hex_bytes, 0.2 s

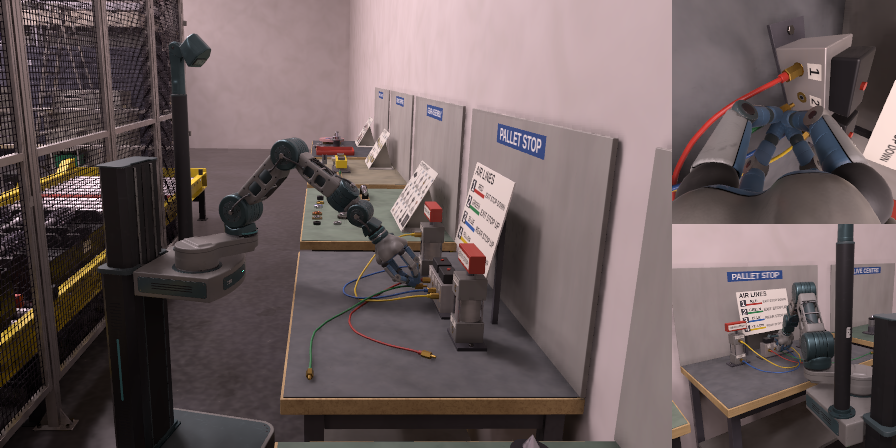R 247 600 1722, 64 75 -16, 34 -47 -82, 6, tips 0 -15 157, 7 0 157, 0 10 158, -9 0 158. Base. Camera 670, 0 24 97, 100 -1 0

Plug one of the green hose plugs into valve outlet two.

7C67E37CE800800800FFF8007A684087F80087F800880880773800880800800800
